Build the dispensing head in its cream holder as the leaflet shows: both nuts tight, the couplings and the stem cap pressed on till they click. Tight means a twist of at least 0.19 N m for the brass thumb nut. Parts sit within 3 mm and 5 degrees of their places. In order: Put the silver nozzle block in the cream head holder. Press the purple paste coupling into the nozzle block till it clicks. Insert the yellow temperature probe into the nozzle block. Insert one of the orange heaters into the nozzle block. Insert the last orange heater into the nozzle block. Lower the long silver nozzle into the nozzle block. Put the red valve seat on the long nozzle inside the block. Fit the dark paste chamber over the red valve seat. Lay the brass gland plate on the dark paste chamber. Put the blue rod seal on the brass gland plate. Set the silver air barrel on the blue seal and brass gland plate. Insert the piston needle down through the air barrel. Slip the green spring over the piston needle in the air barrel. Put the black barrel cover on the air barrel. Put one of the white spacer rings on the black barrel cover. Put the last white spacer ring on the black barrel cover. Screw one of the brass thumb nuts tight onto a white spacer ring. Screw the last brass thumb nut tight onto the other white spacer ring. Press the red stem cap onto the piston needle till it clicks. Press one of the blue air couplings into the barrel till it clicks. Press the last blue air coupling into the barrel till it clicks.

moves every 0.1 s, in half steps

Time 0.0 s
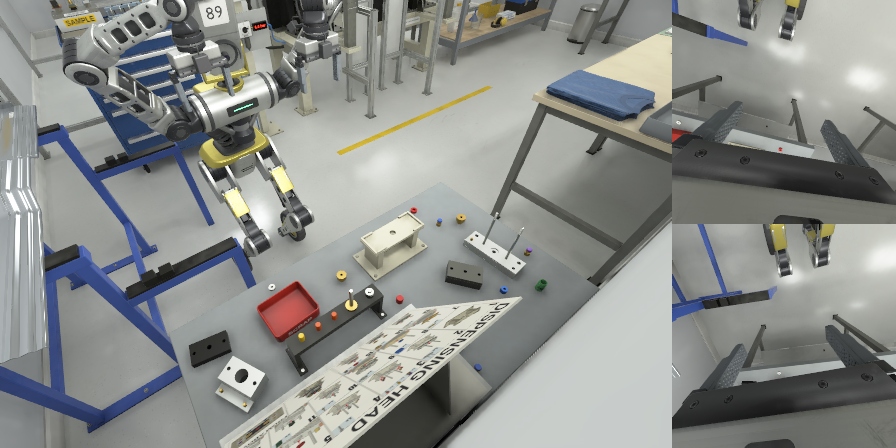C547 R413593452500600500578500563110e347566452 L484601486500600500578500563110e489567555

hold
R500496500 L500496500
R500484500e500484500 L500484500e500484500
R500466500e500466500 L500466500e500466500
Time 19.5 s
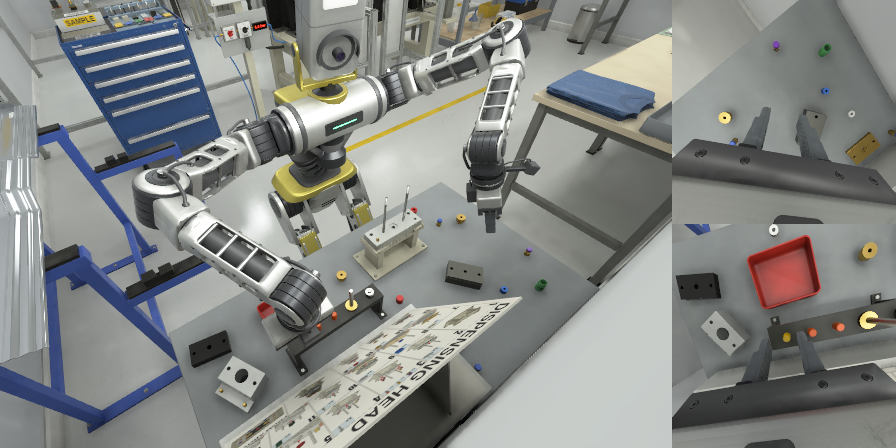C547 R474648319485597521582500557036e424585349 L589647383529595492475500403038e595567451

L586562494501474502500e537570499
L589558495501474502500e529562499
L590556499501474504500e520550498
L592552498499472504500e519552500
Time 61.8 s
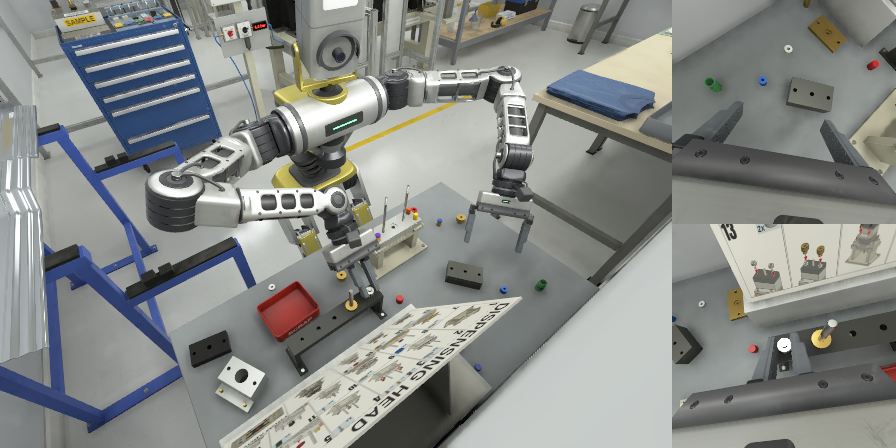C547 R512652343538574444418500443019e429584348 L589658376482582445405500531109e612602476

R501450502e489470512
R500448500
R500448500
R500446500
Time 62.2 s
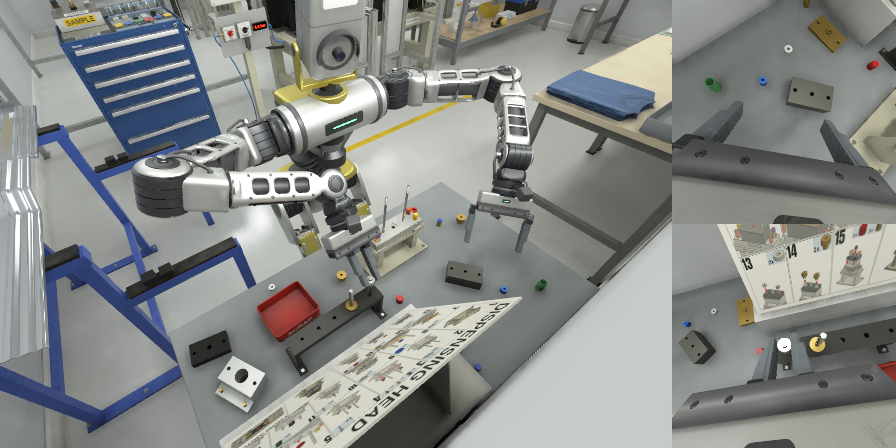C547 R512643343538574444417500444019e426579350 L589658376482582445405500531109e612602476

R502442499
R513432502e503464516
R533422506e524452516
R554422517e550446513
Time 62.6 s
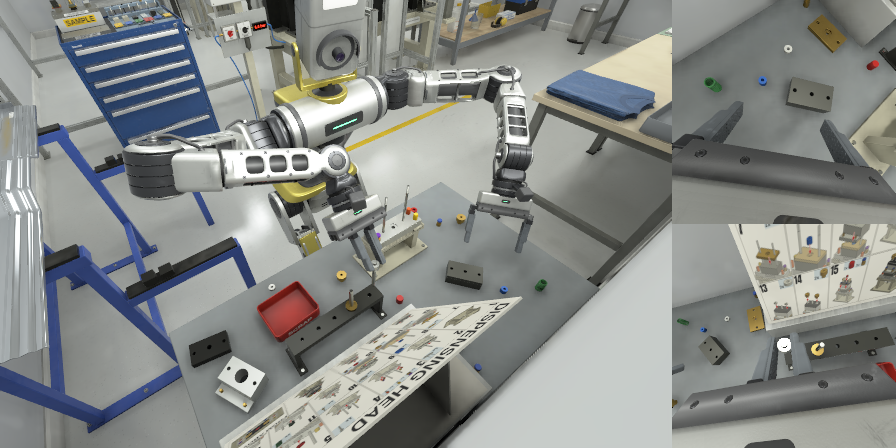C547 R514629343538574444417500444019e427572353 L589658376482582445405500531109e612602476

R572434528
R572444542
R560450563
R538454580
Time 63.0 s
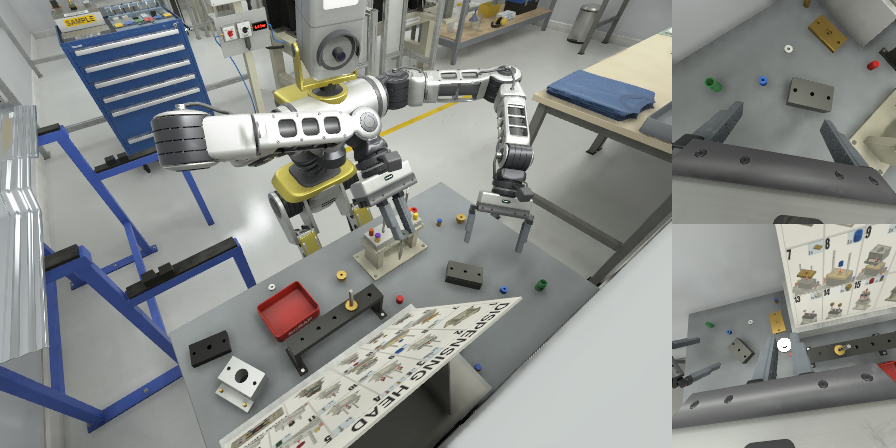C547 R529614353538574444417500444019e442561357 L589658376482582445405500531109e612602476

R518460591e545452536
R506468597e536452541
R499472601e535456543
R497494595e540464540
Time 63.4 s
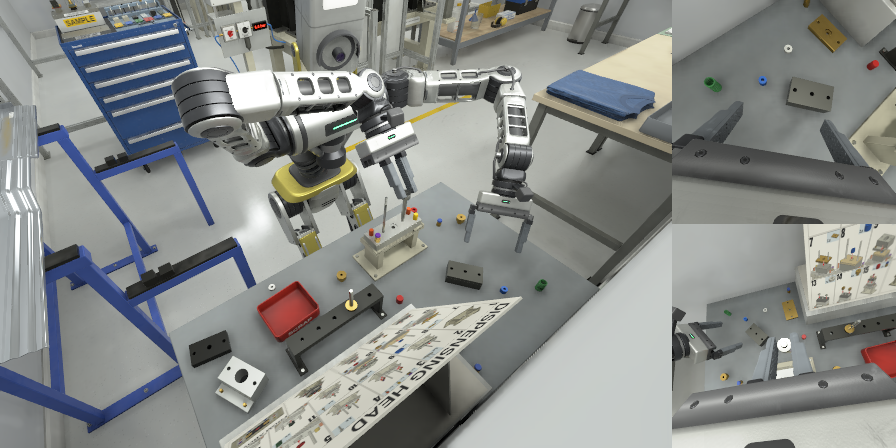C547 R531607374538574444417500444019e451552365 L589658376482582445405500531109e612602476

R496528585e549474535
R497560562e555490522
R500584532e557506507
R499584509e549516497
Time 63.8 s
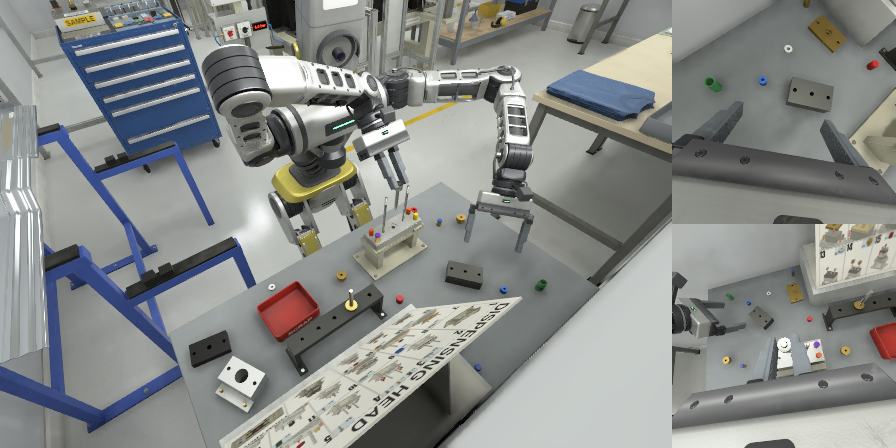C547 R530618387538574444417500444019e462549371 L589658376482582445405500531109e612602476

R499566503e538516494
R498540501e524512497
R500516500
hold
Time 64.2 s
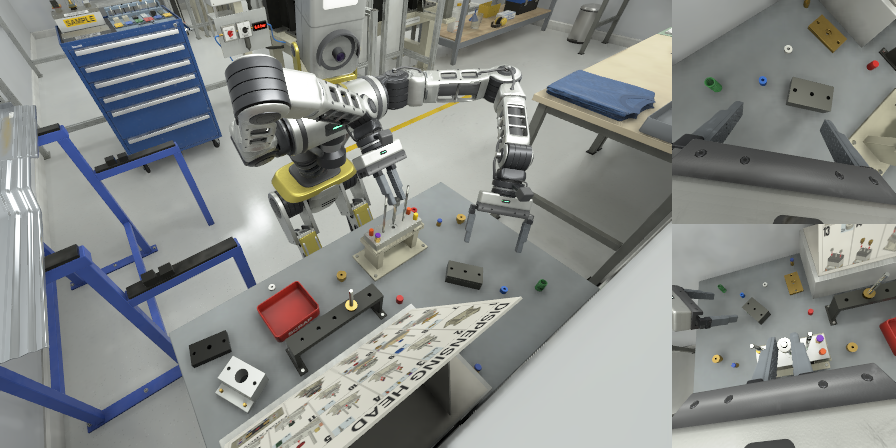C547 R530628387538574444417500444019e468551370 L589658376482582445405500531109e612602476

hold
hold
R502504499
R502512499
R500516500
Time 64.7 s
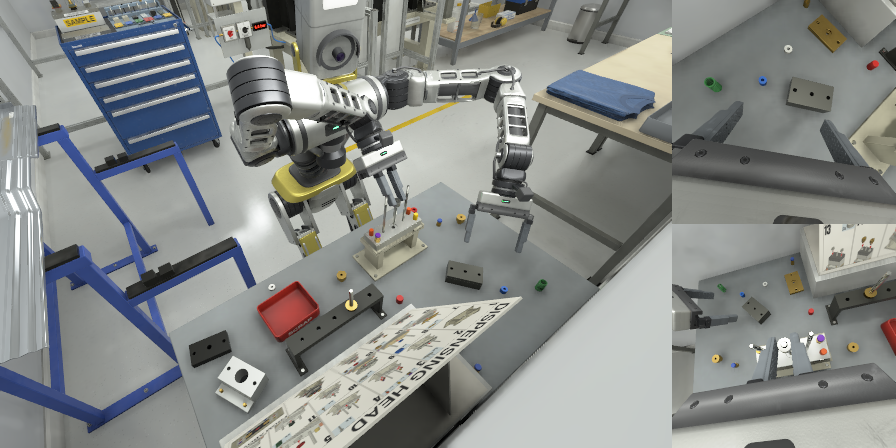C547 R530628387538574444417500444019e469552370 L589658376482582445405500531109e612602476

R500516500
hold
hold
hold
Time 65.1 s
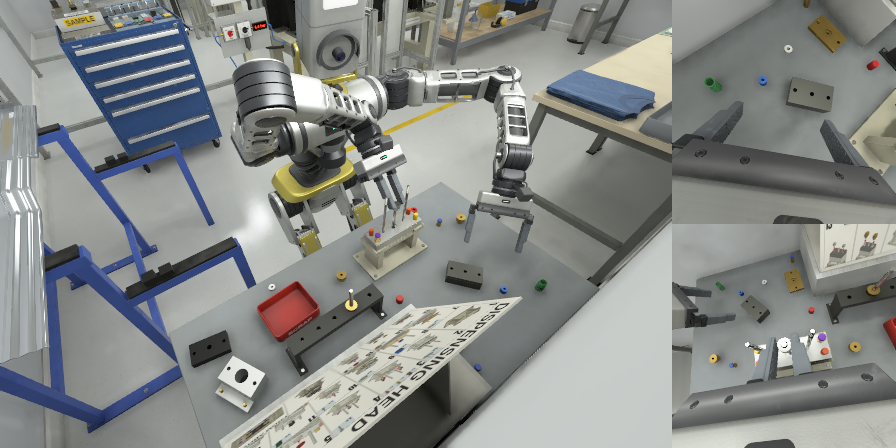C547 R530631387538574444417500444019e470553370 L589658376482582445405500531109e612602476

R500514500
R500530500
R500546500
R500554500
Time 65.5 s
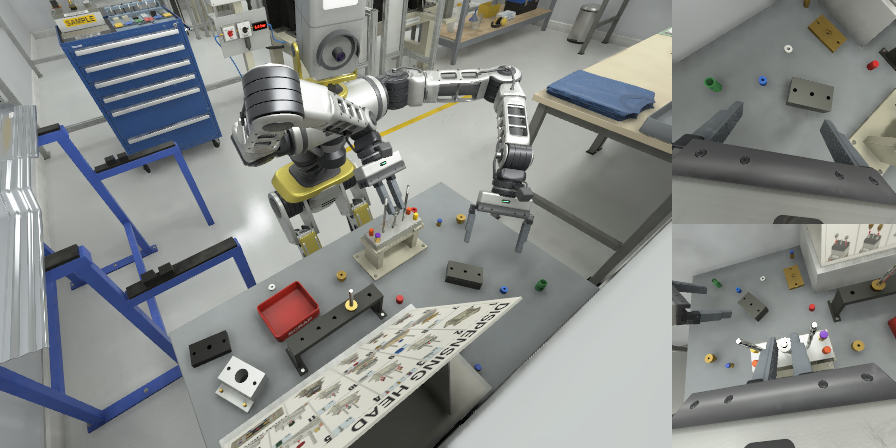C547 R530636387538574444417500444019e474555369 L589658376482582445405500531109e612602476

R498554501e539522502
R498546501e533518504
R500532500
R500522500
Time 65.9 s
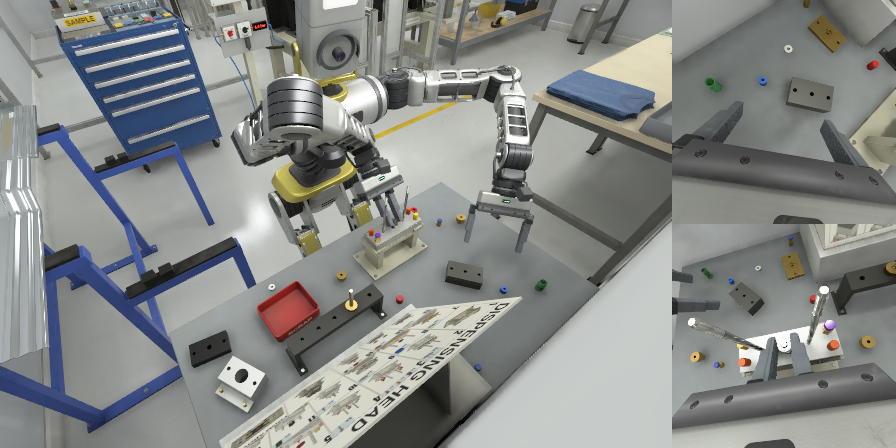C547 R530646387538574445418500443019e481559370 L589658376482582445405500531109e612602476

R500510500
hold
hold
R500500500500500500510
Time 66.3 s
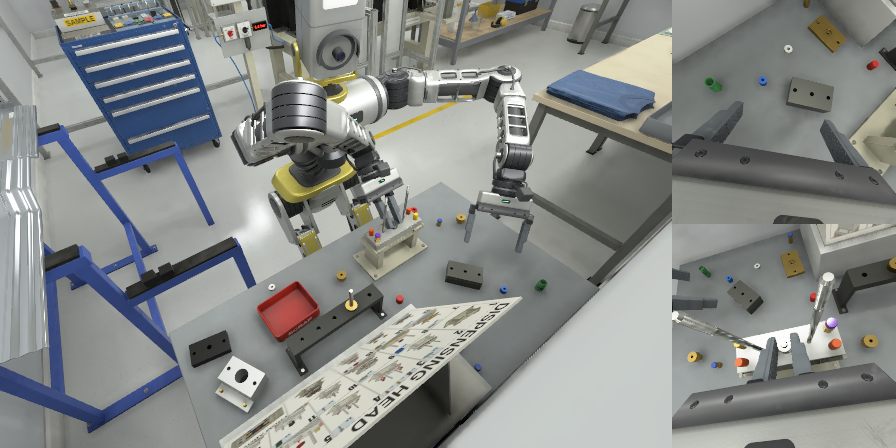C547 R530648387538574445417500444019e482560369 L589658376482582445405500531109e612602476

R500500500500500500506
hold
hold
R500490500
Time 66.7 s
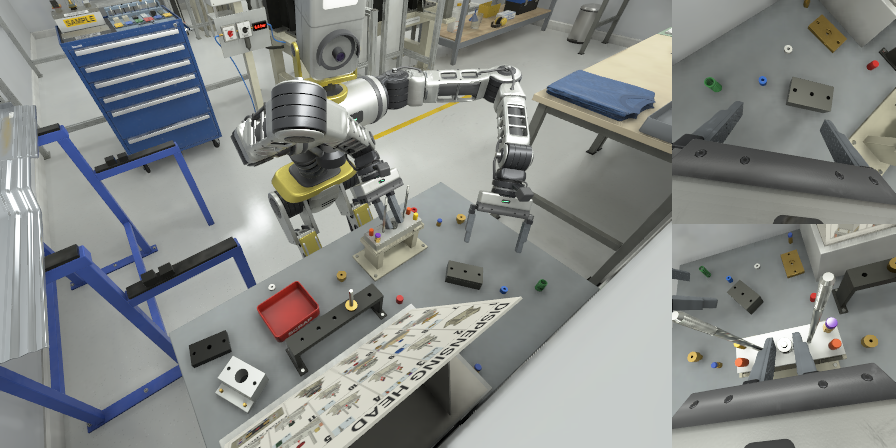C547 R530648387538574445417500444025e482560369 L589658376482582445405500531109e612602476

R500470500
R493448511500496500500
R483428526503490501500
R482418541503482501500e436454510
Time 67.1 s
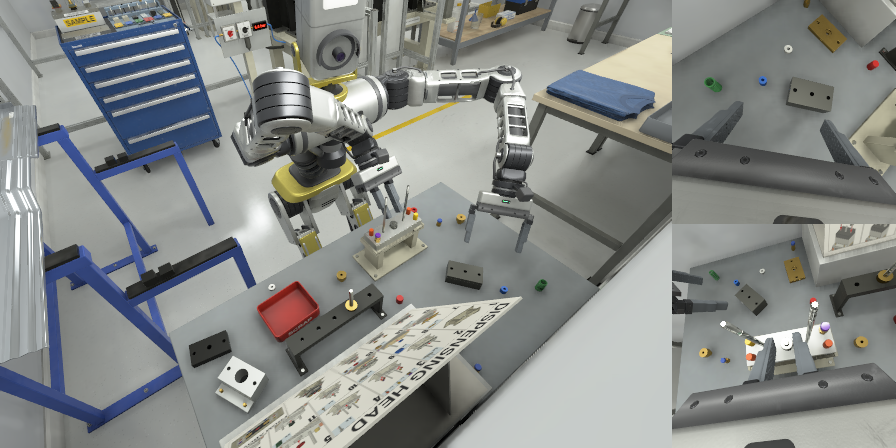C547 R528637390540575446419500441025e474555369 L589658376482582445405500531109e612602476

R485414551503476503500e435458514
R508422552503472503500e452476509
R544442545503468503500e483496499
R577468536504466505519e520512496
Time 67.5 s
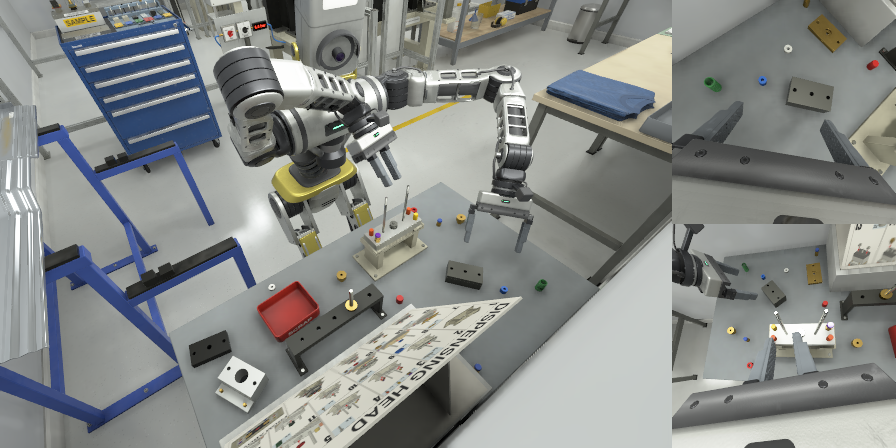C547 R528623399547576455431500428025e465549371 L589658376482582445405500531109e612602476

R596496530504464505500e548524493
R594526531504466505500e564532496
R575558539503468503500e572536502
R551580547503472501500e571540507
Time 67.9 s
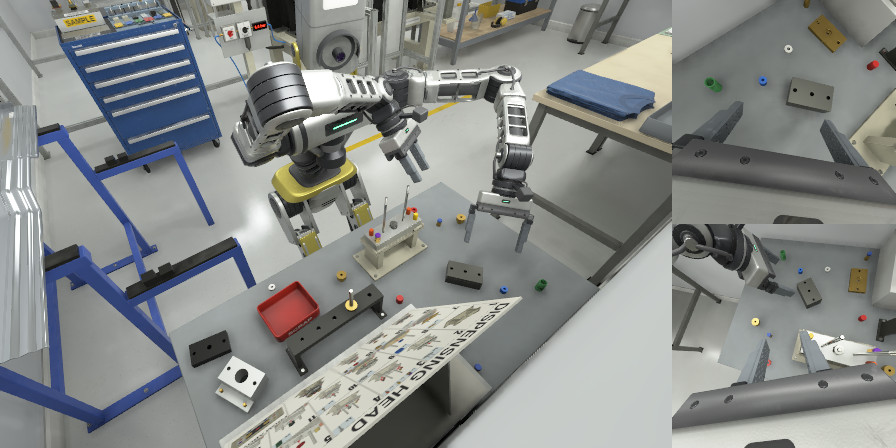C547 R548626408553579471453499412044e478555371 L589658376482582445405500531109e612602476

R527590552503476501500e569542512
R513596553503480501500e568544516
R506598553501482502500e569548520
R505598549501482504500e565554521
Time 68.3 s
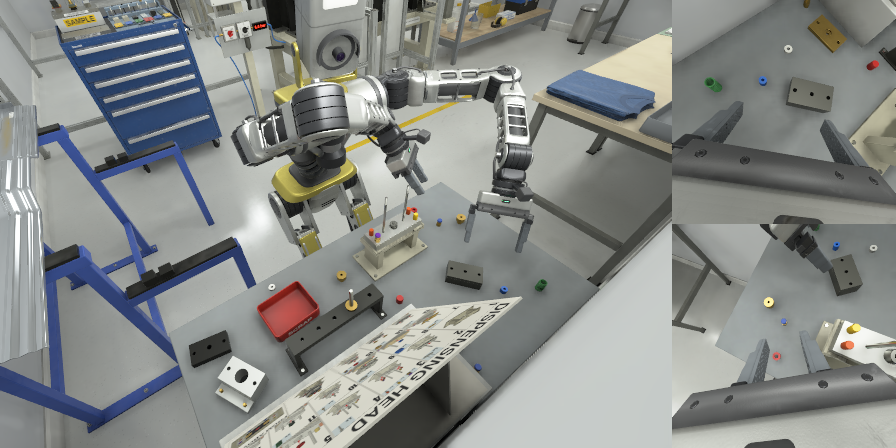C547 R552646419556581480468499405044e492565375 L589658376482582445405500531109e612602476

R506598546501480504500e559558521
R506592538503482501500e550558520
R502582527503486501500e538572501
R500558515501492502500e524568488
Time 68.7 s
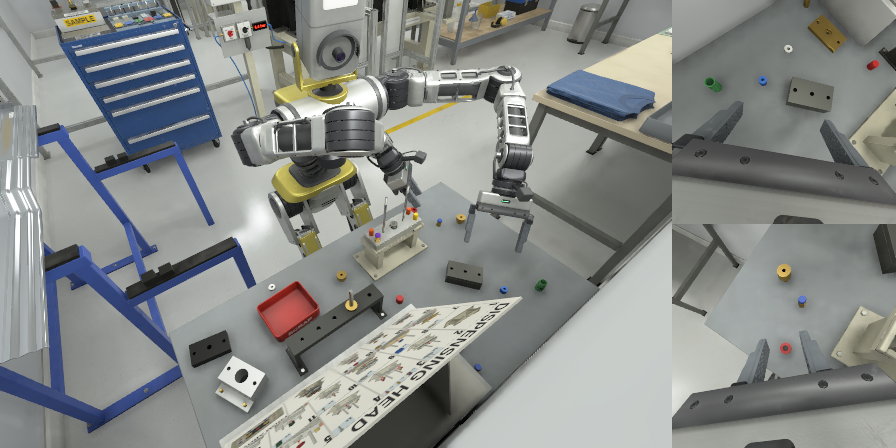C547 R553665427556582488480500402044e503578378 L589658376482582445405500531109e612602476

R500526506
hold
hold
hold
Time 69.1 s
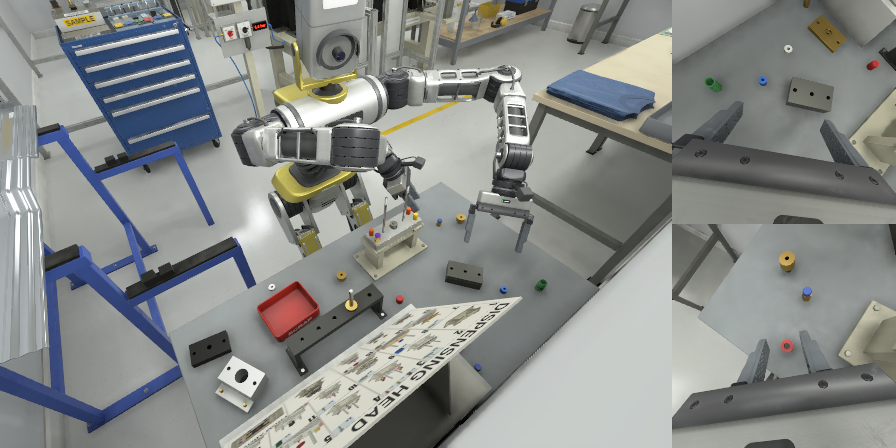C547 R553669428556582489481500402044e505583377 L589658376482582445405500531109e612602476

R500514500e501526489
R500528500e503548482
R500532500e503550484
R500526500e504538492
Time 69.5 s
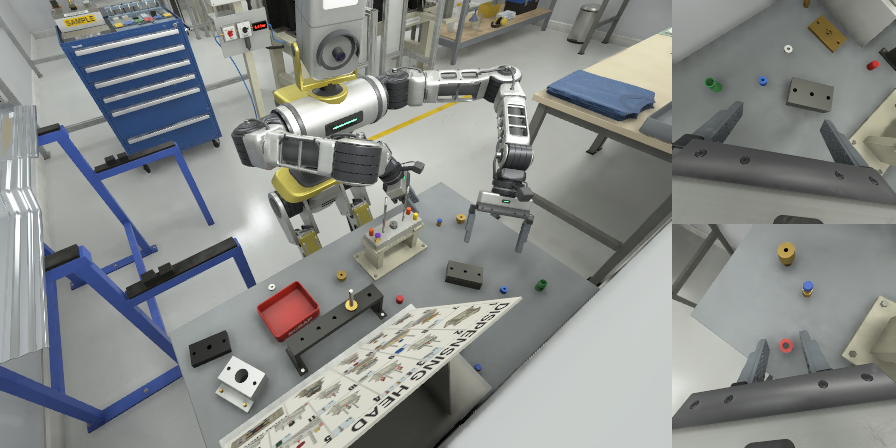C547 R553673428556582489481500402044e505590375 L589658376482582445405500531109e612602476

R499516498e500522494
R500506500
hold
hold
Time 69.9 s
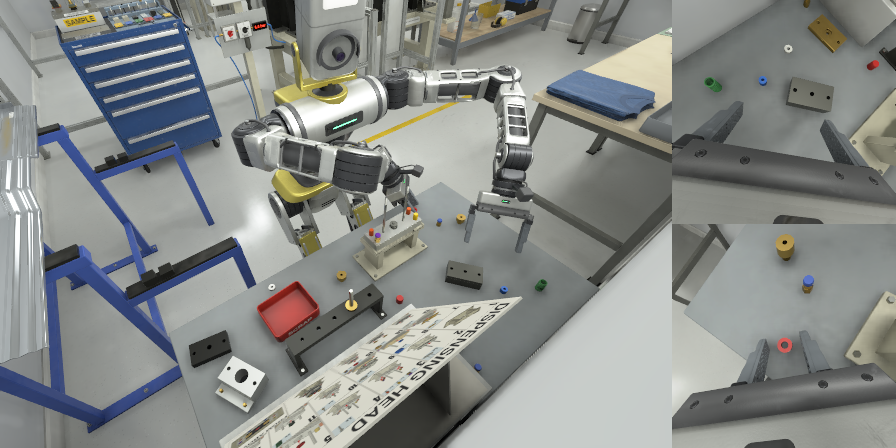C547 R553675428556582489481500402044e505593374 L589658376482582445405500531109e612602476

R500500500500500500460
R500500500500498500460
R500500500500498500471
hold
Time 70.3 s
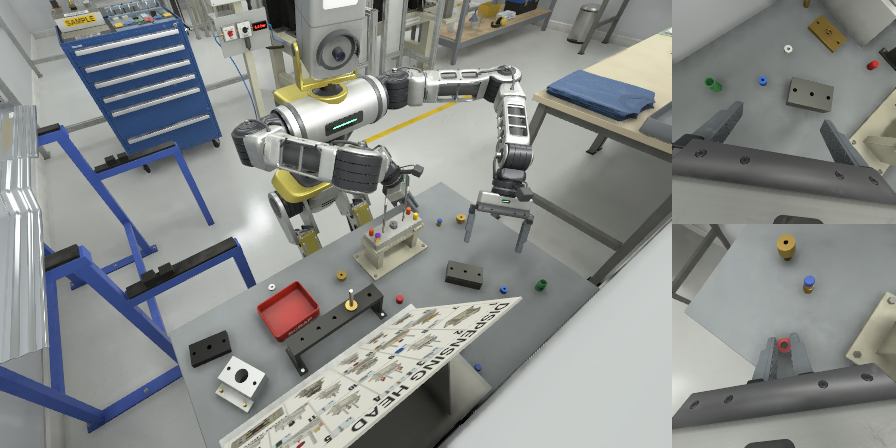C547 R553675428556582489482500402018e505593374 L589658376482582445405500531109e612602476

R499494498
R499472496500502500500
R499444492500504500500
R497420478500508500500e470444484
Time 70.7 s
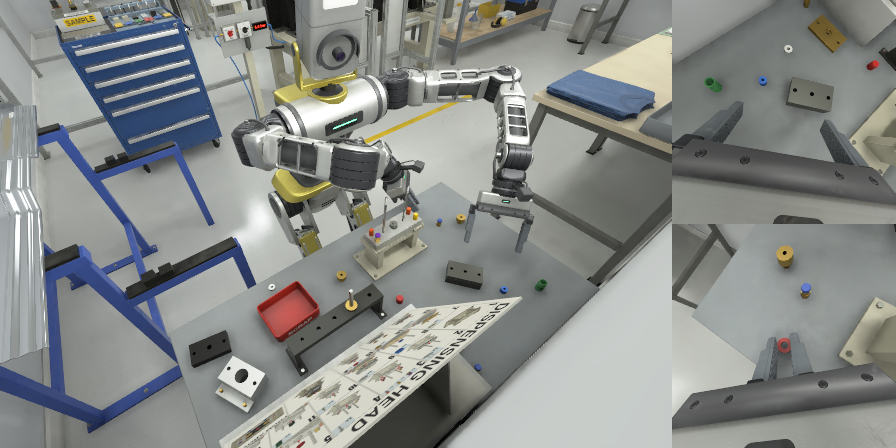C547 R553669427556582489481500402018e503589373 L589658376482582445405500531109e612602476

R492408463500514500500e457434476
R489406447500520500500e447436471
R486410437500524500500e440444471
R475416435500528500500e436448472
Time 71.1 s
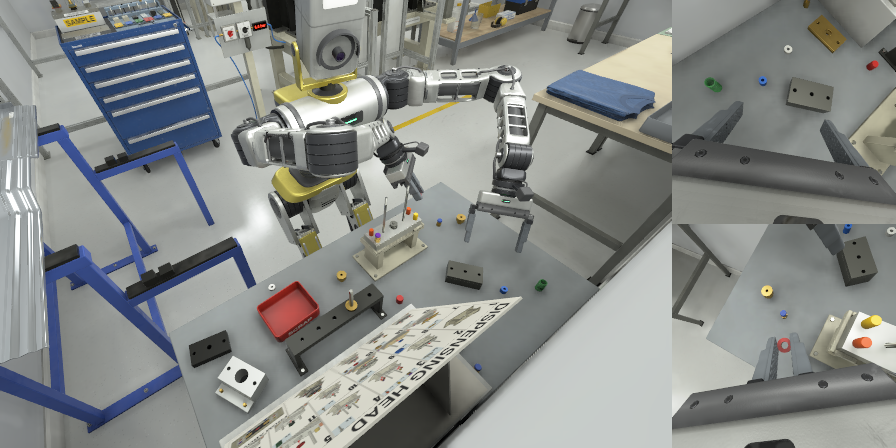C547 R552652418555582483470500405018e493576367 L589658376482582445405500531109e612602476

R459422437500532500500e436454478
R436442449500536500500e441458485
R414464462498538501500e451464492
R409486470498538501500e463472497
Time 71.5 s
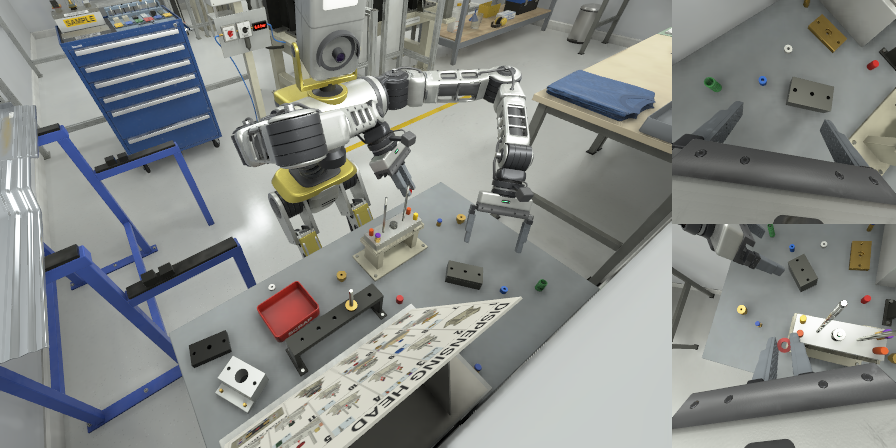C547 R538637405548582469445500416018e480567363 L589658376482582445405500531109e612602476

R414502473501538502500
R439518461501538502500
R470526446500538500500
R499528444500532500500
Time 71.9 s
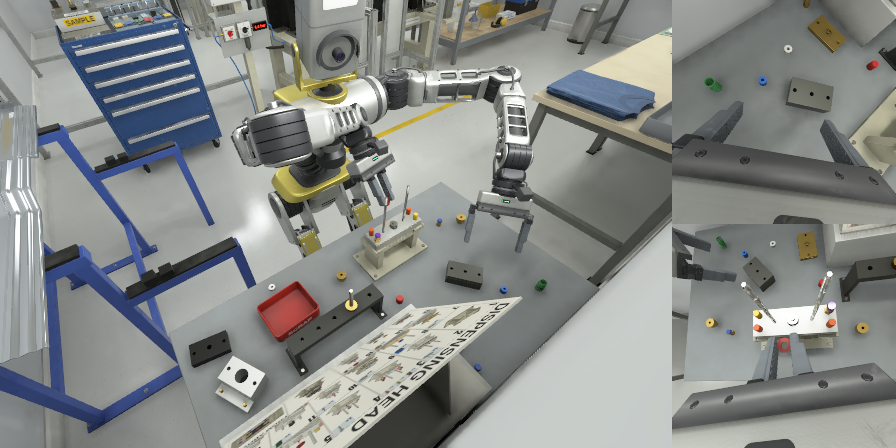C547 R526639397538582457424501435018e475566361 L589658376482582445405500531109e612602476

R514524451498524501500
R512514471498514501500
R505506490
hold
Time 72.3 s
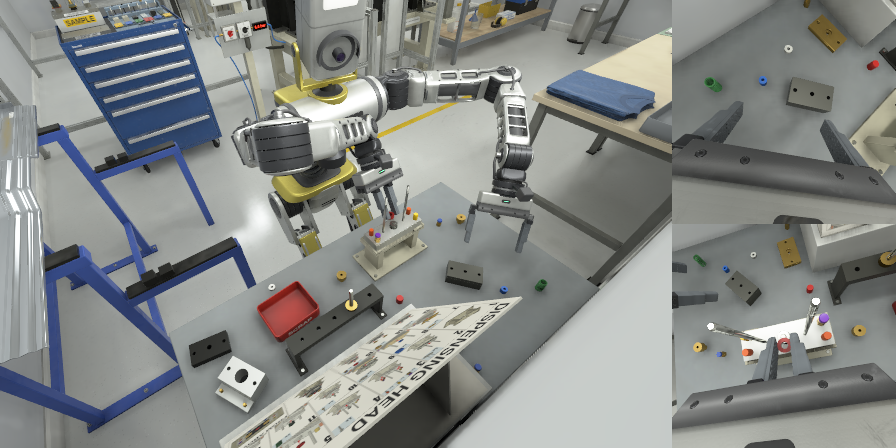C547 R528642390532582452417500444018e476569359 L589658376482582445405500531109e612602476

R501500502
hold
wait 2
R501500502
hold
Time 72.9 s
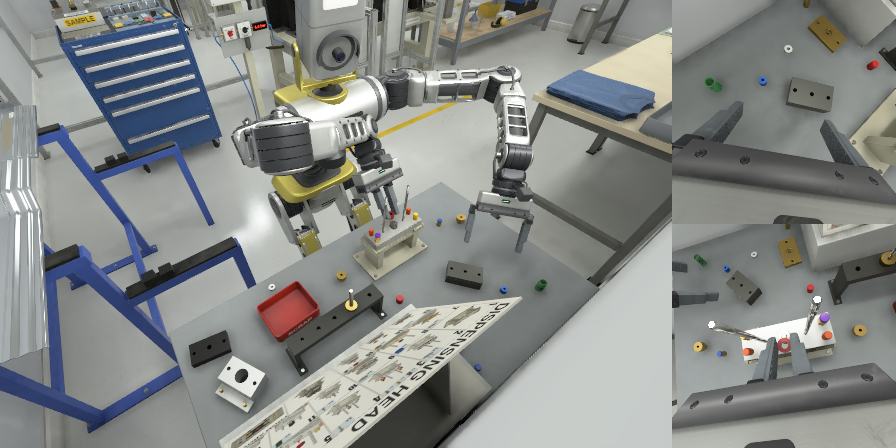C547 R528642390532582452417500444018e476569359 L589658376482582445405500531109e612602476

hold
hold
R504500492
R508502487
R510504486
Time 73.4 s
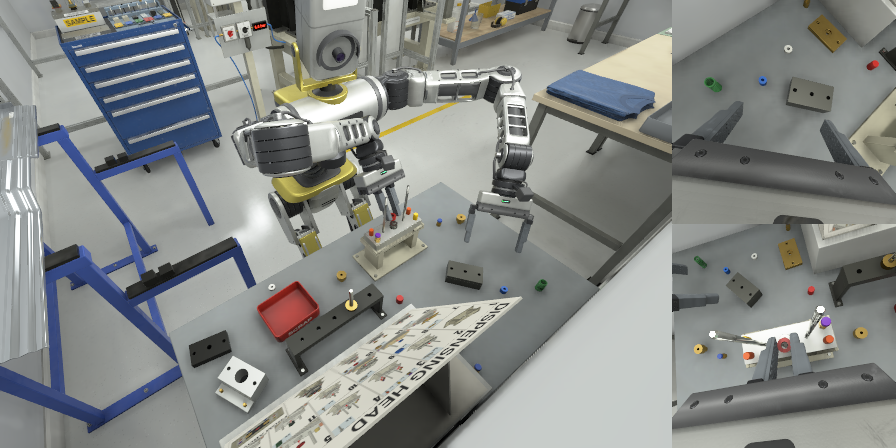C547 R529643389532582452417500444018e475569359 L589658376482582445405500531109e612602476

R509504489
R504504492
R501504497
R500504500
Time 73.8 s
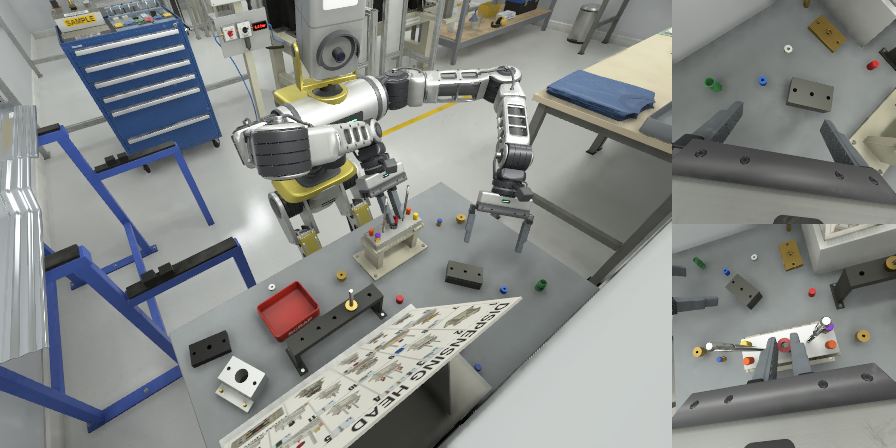C547 R530643387532582452417500444018e475570358 L589658376482582445405500531109e612602476

R500504500
R500508500
R500510500
R500508500
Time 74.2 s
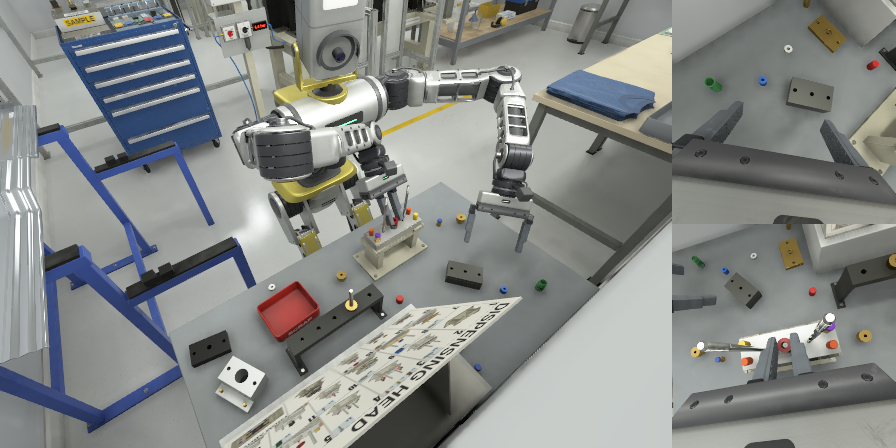C547 R530645387532582452417500444018e476571358 L589658376482582445405500531109e612602476

hold
hold
hold
R500500500500500500510
R500500500500500500507
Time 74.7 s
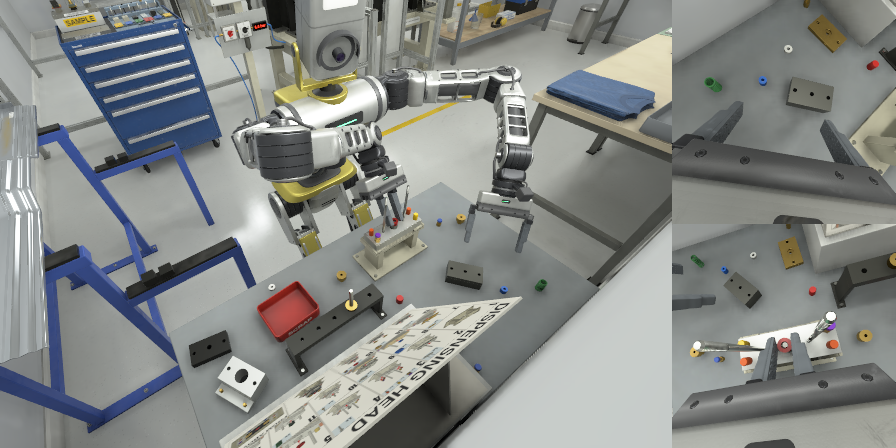C547 R530645387532582452417500444028e476571358 L589658376482582445405500531109e612602476

hold
hold
R500488500e493486504
R500464500
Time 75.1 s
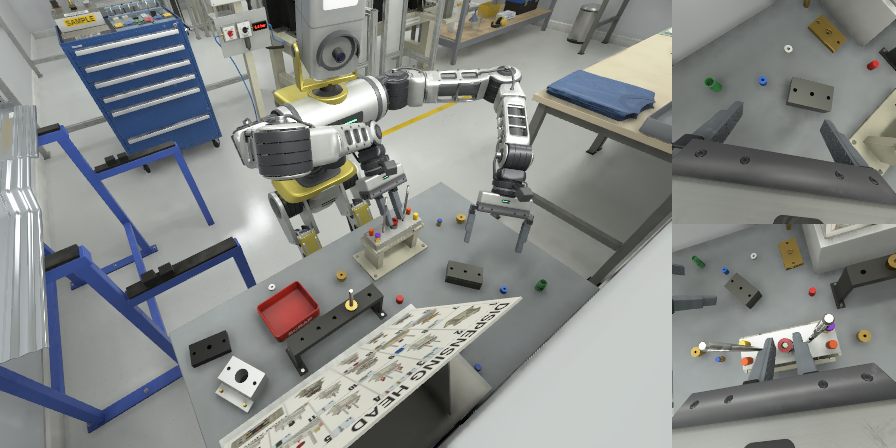C547 R530643387532582452417500444025e476570358 L589658376482582445405500531109e612602476

R500436500
R500412500
R499398498
R496394495
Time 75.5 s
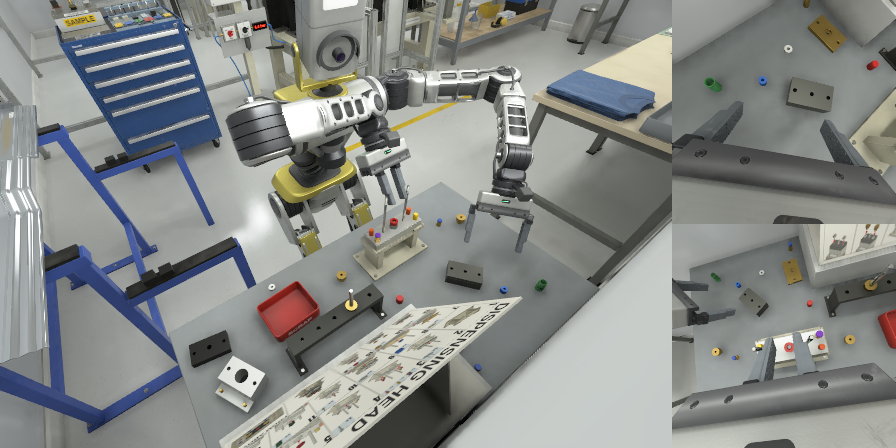C547 R530624387532582452417500444025e468563360 L589658376482582445405500531109e612602476

R481410481503496501500
R458440461505492503500e408498481
R438476442506490505500
R431510434506488506500
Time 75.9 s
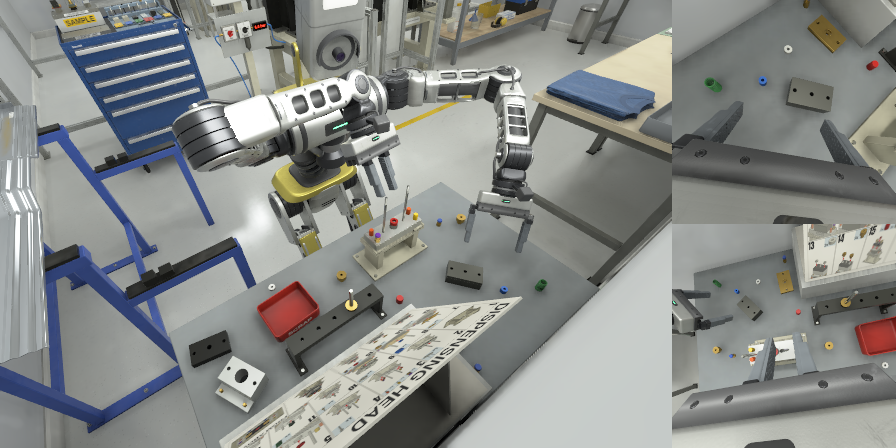C547 R520614378533584457421500439025e449562356 L589658376482582445405500531109e612602476

R428532433506488506500
R428540433506488506500
R429540435506488506500
R429540435506490506500e386568511
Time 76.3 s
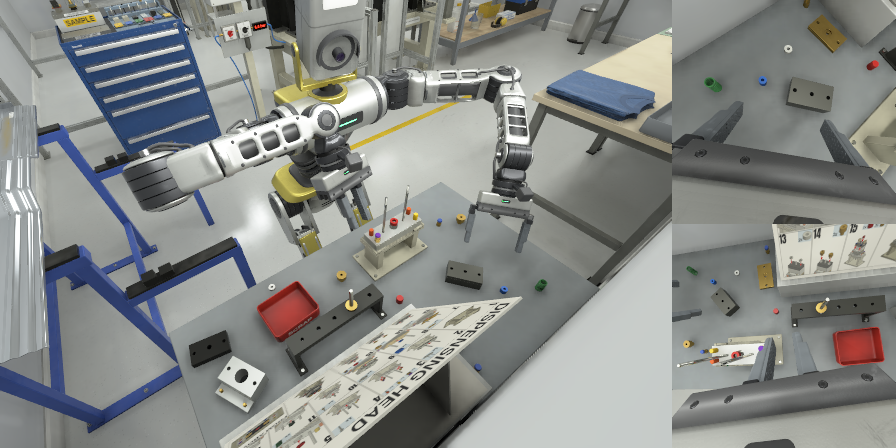C547 R505622363533588465427500432025e425578351 L589658376482582445405500531109e612602476

R426540433504490505500e391566526
R427538435506488505500e400566536
R427538435506488506540
R428538433504488507540
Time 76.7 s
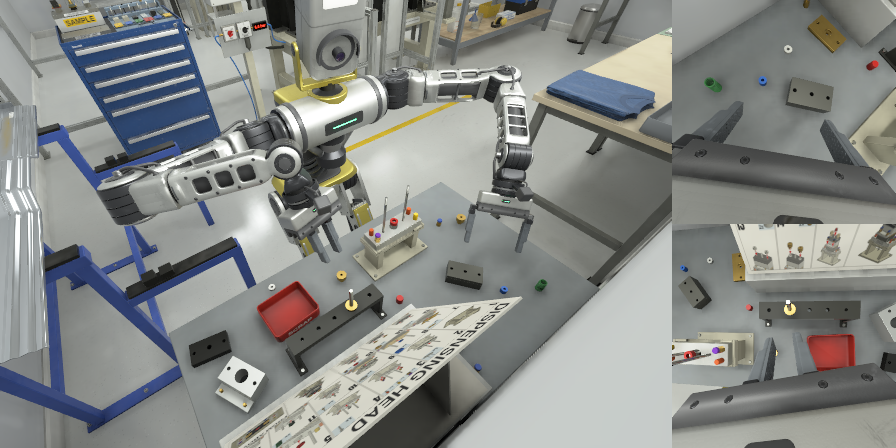C547 R490630349532590471433500426040e403592358 L589658376482582445405500531109e612602476

R428538433504488507540
R428538433504488507519
R426538433504488507500
R426538433504488507500
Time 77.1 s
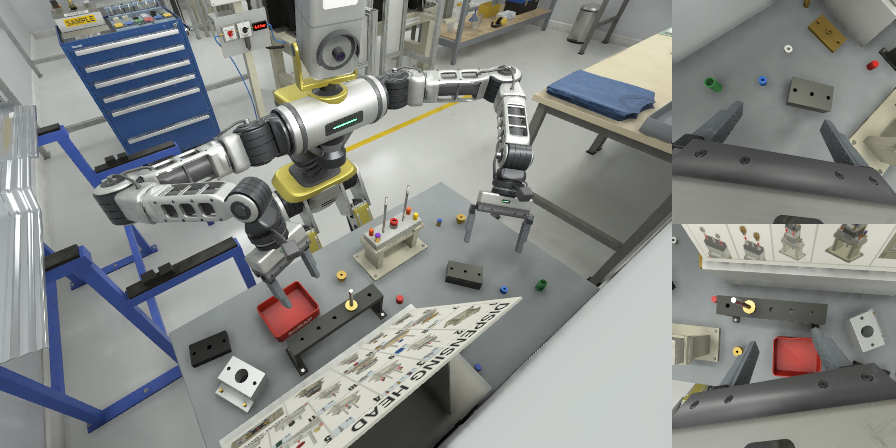C547 R474639334530593477440500420074e391601367 L589658376482582445405500531109e612602476

R428538433504488507500
R428540433504488507500
R427540435504488507500 L492494494
R427538435502488508500 L474482485
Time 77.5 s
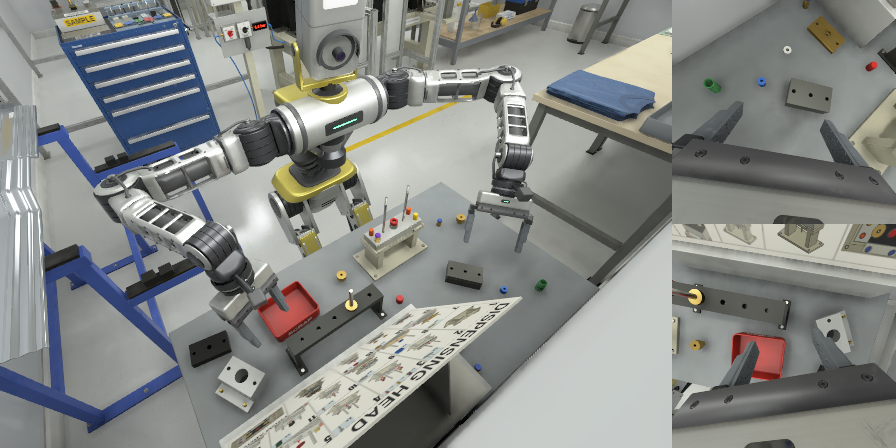C547 R459647319527595483447500415074e387604372 L588657375482582445405500531109e612601476

R429540435502488508500 L452484469e494480460
R429544435504488507500 L431502455e488484435
R440550444504490507500 L429524455e487504433
R458554461502492506500 L447542466e487516447
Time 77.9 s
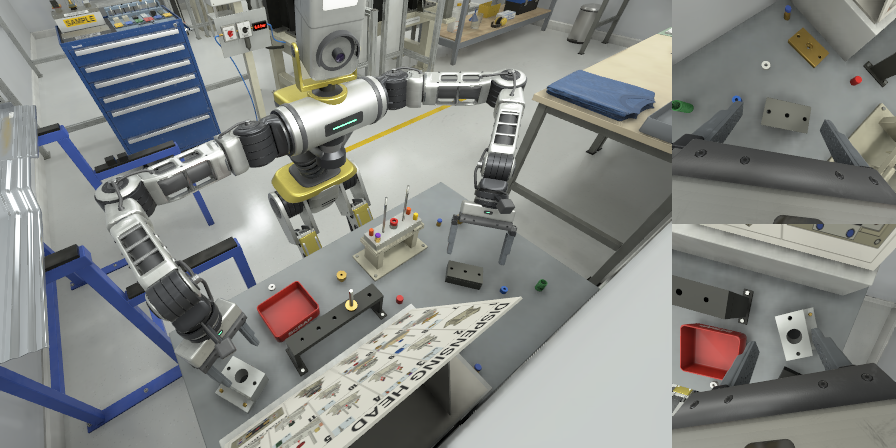C547 R445657306524596489454501411074e388604371 L574659366482582446405500531109e610600464

R477544480e505500494 L472540484
R491524492 L490520495e496506487
Re500490500 L499500498e499504498
hold
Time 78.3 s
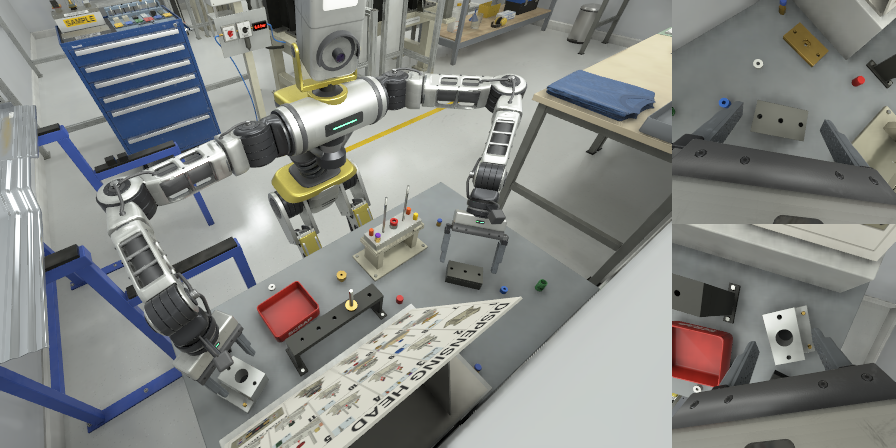C547 R444661305523597489455500411074e389604370 L572663365482582445405500531109e609601460

hold
hold
hold
R500498500 L500518500
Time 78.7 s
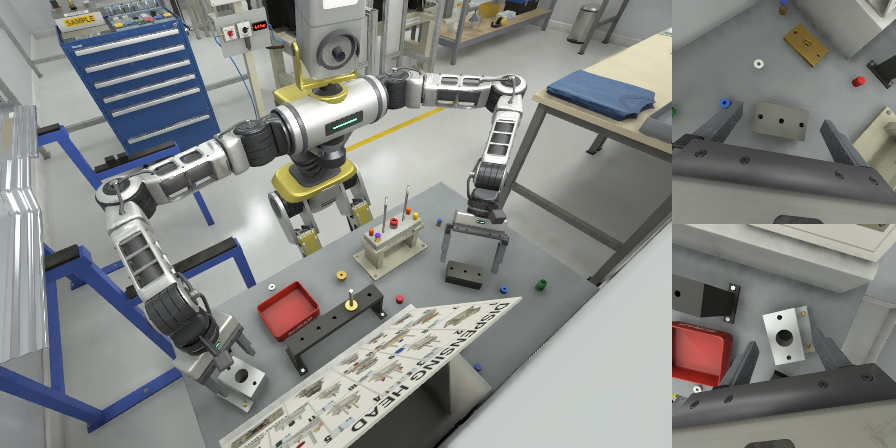C547 R444662305523597489455500411074e389604370 L572663365482582445405500531109e609601460

L499536498
L499542498
L498534501
L500520500
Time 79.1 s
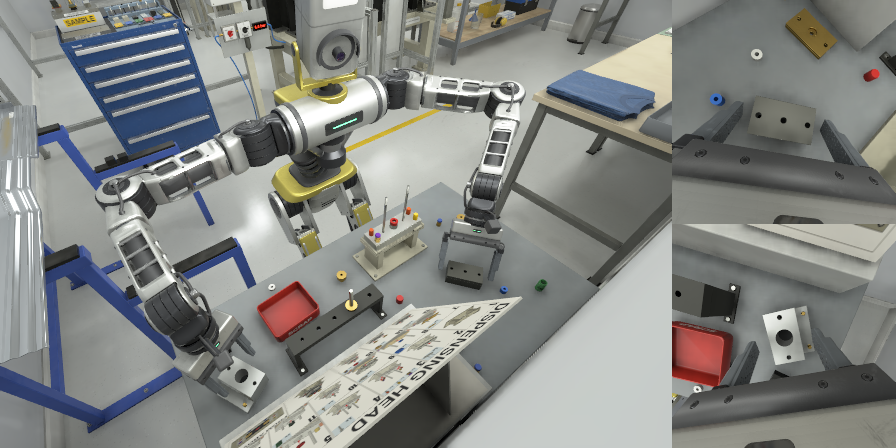C547 R444661305523597488455500411074e389604370 L572671365482582445405500531109e608605459

L500508500
hold
hold
L500500500500502500460
L500500500500502500460
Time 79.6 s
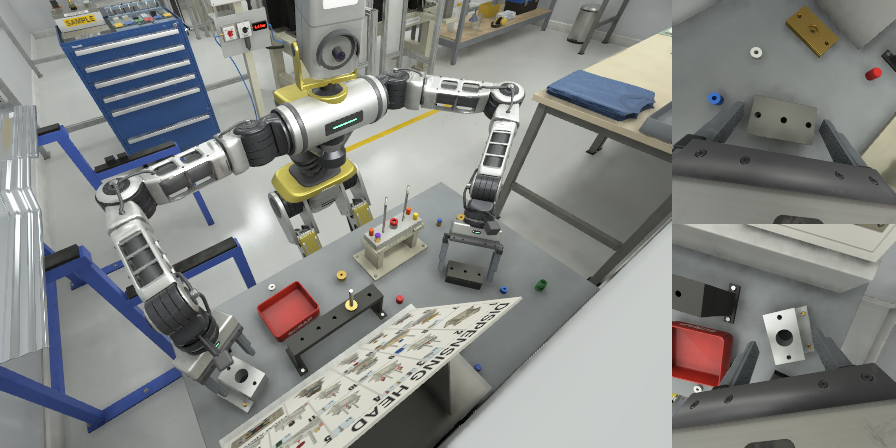C547 R444661305523597488455500411074e389604370 L572672365482582445405500531106e608606459

L500500500500500500460
L500500500500500500490
L500484500500496500490
L500458500500492500490
